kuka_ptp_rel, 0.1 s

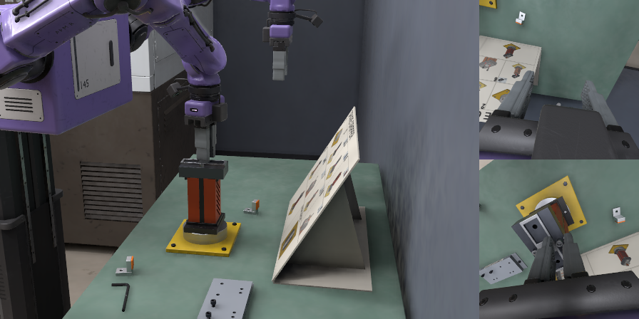R joints 121 8 60 111 95 69 -102, 366 28 199, 0 0 -100, 16 99 0, 16. L joints 144 66 44 108 76 108 7, 461 337 330, 0 -1 -100, -12 99 -1, 72. Torso joints 822. Base. Camera 788 -1147 593, -27 91 -31, 96 28 0

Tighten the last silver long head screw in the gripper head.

R: PTP_REL {A1 -0.29, A2 0.15, A3 0.13, A4 -0.03, A5 -0.35, A6 0.18, A7 -5.85}
L: PTP_REL {A1 -0.06, A2 -0.06, A3 0.02, A4 -0.04, A5 0.03, A6 -0.04, A7 0.02}
